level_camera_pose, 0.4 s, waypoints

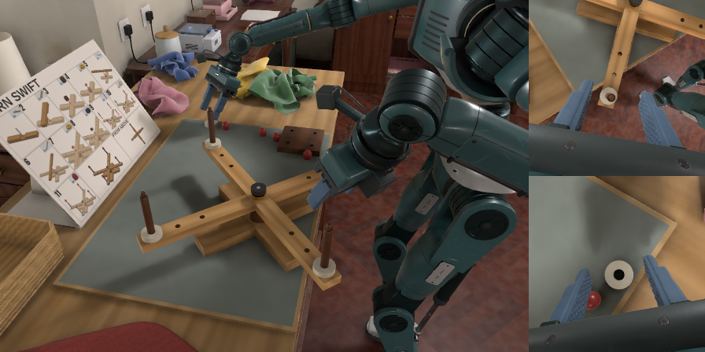R -161 589 1118, -43 86 -27, -53 0 85, 60. L 98 391 490, -27 87 40, 83 0 56, 54. Base. Camera 645, 0 59 80, 100 0 0
R460647530457586473447500585060 L524598372473587540583500556054 B500500500

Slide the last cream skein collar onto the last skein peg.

R460655530
